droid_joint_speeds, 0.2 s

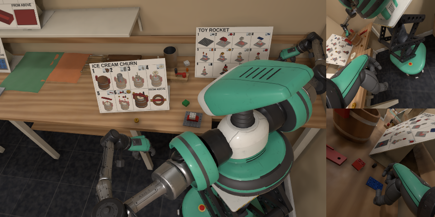R joints 25 72 -2 41 105 -89 -95, 380 -661 31, 0 0 -100, 66 75 0, 27, tips 16 18 106, 16 76 107, 7 44 74, -10 40 66, -22 39 59. L joints 59 110 -61 129 133 -74 -94, 275 316 122, 0 0 -100, 26 97 0, 29, tips 15 -16 124, 15 -77 125, 6 -43 74, -10 -40 66, -22 -39 59. Torso joints 206. Base. Camera -219 371 1076, 57 -21 -79, -49 -86 -12

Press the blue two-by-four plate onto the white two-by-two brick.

[-0.04, -0.13, 0.00, -0.10, -0.05, 0.12, -0.10, 0.72, 0.000, 0.000, 0.000, 0.000, 0.000, 0.000, 0.000, 0.000, 0.000, 0.000, 0.000, 0.000, 0.000, 0.000, 0.000, 0.00, 0.00, 0.00, 0.00, 0.00, 0.00, -0.01, 0.69, 0.000, 0.000, 0.000, 0.000, 0.000, 0.000, 0.000, 0.000, 0.000, 0.000, 0.000, 0.000, 0.000, 0.000, 0.000, 0.000, 0.000, 0.000, 0.00]
